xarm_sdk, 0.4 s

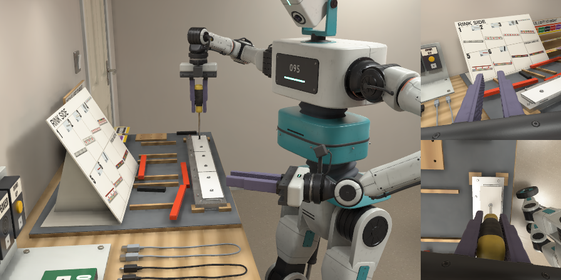R 262 -413 151, 1 0 -100, -88 48 0, 29. L 465 213 130, 69 -72 0, -72 -69 0, 24. Base. Camera 972 1128 531, -42 -86 -28, -90 44 -1
right.set_servo_cartesian([262.4, -412.8, 151.1, -179.8, 0.3, -118.4])
right.set_gripper_position(191)
left.set_servo_cartesian([465.2, 213.1, 129.9, 168.5, -89.9, -34.5])
left.set_gripper_position(159)
base.move(0.0, 0.0, 0.0)

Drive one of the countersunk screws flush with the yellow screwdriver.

right.set_servo_cartesian([262.6, -413.8, 154.1, -179.8, 0.3, -111.9])
right.set_gripper_position(124)
left.set_servo_cartesian([465.5, 212.7, 129.9, 196.9, -89.9, -63.0])
base.move(0.0, 0.1, 0.0)
